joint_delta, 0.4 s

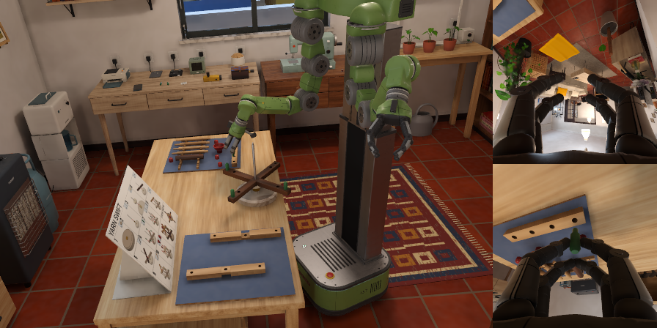R joints -1 -15 19 101 132 104 97, 479 -245 99, 33 -27 -90, 65 76 0, 11, tips 19 -13 147, 18 14 147, -18 7 144, -18 -6 144. L joints 68 -5 76 73 155 126 30, 356 672 462, 54 47 -70, -66 76 0, 37, tips 19 27 146, 18 -26 146, -18 -26 146, -18 26 147. Torso joints 836. Base. Camera 1081 1455 1032, -32 -81 -50, -91 41 -7

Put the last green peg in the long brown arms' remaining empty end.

R432430537583488552424489t500507497i500489496m500497499r500503499 L500500500500500500500501t500499500i500500500m500501500r500500500 B500500500
